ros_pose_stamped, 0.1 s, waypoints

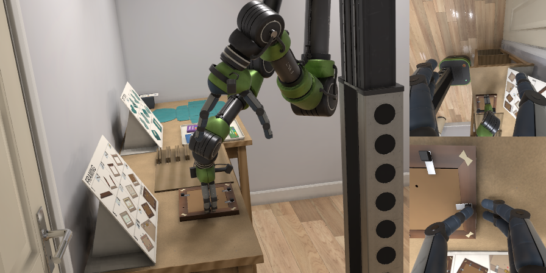R 418 75 844, 0 0 -100, -11 99 0, 14, tips 0 -16 146, 12 15 147, -12 15 147. L 358 497 1192, 2 2 -100, 99 -14 2, 126, tips 0 75 145, 12 -74 147, -12 -74 147. Base. Camera 451 1565 1502, -3 -96 -28, -99 6 -11
right_pose: {position: {x: 0.4184, y: 0.0746, z: 0.8441}, orientation: {x: -0.053, y: 0.999, z: -0.002, w: 0.001}}
right_gripper: {position: 0.0137}
right_thumb: {thumb_x: 0.0000, thumb_y: -0.0159, thumb_z: 0.1455}
right_index: {index_x: 0.0115, index_y: 0.0148, index_z: 0.1466}
right_middle: {middle_x: -0.0115, middle_y: 0.0150, middle_z: 0.1466}
left_pose: {position: {x: 0.3581, y: 0.4972, z: 1.1917}, orientation: {x: -0.755, y: -0.656, z: -0.014, w: 0.000}}
left_gripper: {position: 0.1261}
left_thumb: {thumb_x: 0.0000, thumb_y: 0.0752, thumb_z: 0.1454}
left_index: {index_x: 0.0115, index_y: -0.0741, index_z: 0.1465}
left_middle: {middle_x: -0.0115, middle_y: -0.0741, middle_z: 0.1465}
base: {forward: 0.0000, left: 0.0000, turn_left: 0.000}

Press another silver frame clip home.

right_pose: {position: {x: 0.4199, y: 0.0743, z: 0.8432}, orientation: {x: -0.030, y: 1.000, z: -0.003, w: 0.000}}
right_gripper: {position: 0.0140}
right_thumb: {thumb_x: 0.0000, thumb_y: -0.0155, thumb_z: 0.1454}
right_index: {index_x: 0.0115, index_y: 0.0151, index_z: 0.1467}
right_middle: {middle_x: -0.0115, middle_y: 0.0145, middle_z: 0.1465}
left_pose: {position: {x: 0.3582, y: 0.4965, z: 1.1920}, orientation: {x: -0.757, y: -0.653, z: -0.014, w: 0.000}}
base: {forward: 0.0001, left: 0.0004, turn_left: 0.000}
